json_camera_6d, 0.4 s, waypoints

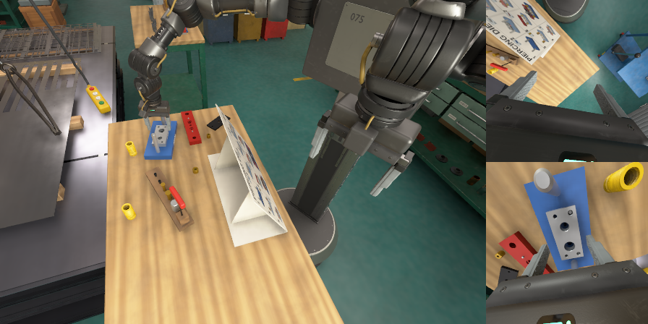R -358 -149 1030, -7 65 75, -100 1 -10, 72. L 180 11 426, -6 65 76, 74 54 -40, 110. Base. Camera 1635, 6 -65 -76
{"right": {"position": [-0.358, -0.149, 1.030], "rotation": [0.068, 0.758, -0.649, -0.995, 0.007, -0.096], "gripper": 0.072}, "left": {"position": [0.180, 0.011, 0.426], "rotation": [0.665, -0.539, 0.517, 0.744, 0.535, -0.399], "gripper": 0.110}, "base": [0.000, 0.000, 0.000]}

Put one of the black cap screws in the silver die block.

{"right": {"position": [-0.358, -0.154, 1.024], "rotation": [0.068, 0.759, -0.648, -0.995, 0.007, -0.097], "gripper": 0.069}, "left": {"position": [0.180, 0.011, 0.426], "rotation": [0.665, -0.539, 0.517, 0.744, 0.535, -0.399], "gripper": 0.110}, "base": [0.000, 0.000, -0.001]}
